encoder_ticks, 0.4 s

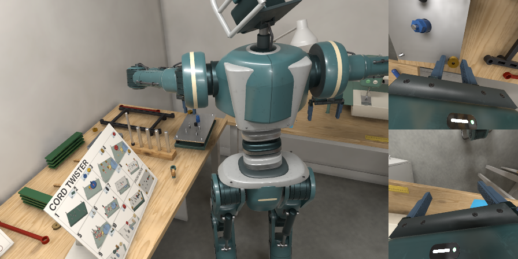R joints 65 88 -92 135 -110 72 -130, 274 -332 111, 0 0 -100, 0 100 0, 110. L joints 73 45 -94 87 79 -73 20, 491 249 64, 0 -1 -100, 40 91 -1, 36. Torso joints 446. Base. Camera -903 210 869, 84 2 -55, -3 -100 -7
2788,3049,1005,3585,795,2868,573,110,2878,2564,977,3040,2943,1216,2277,36,446,0,0,2048

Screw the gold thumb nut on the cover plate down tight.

2788,3049,1005,3585,795,2868,572,110,2877,2563,979,3040,2944,1216,2276,33,446,0,0,2048
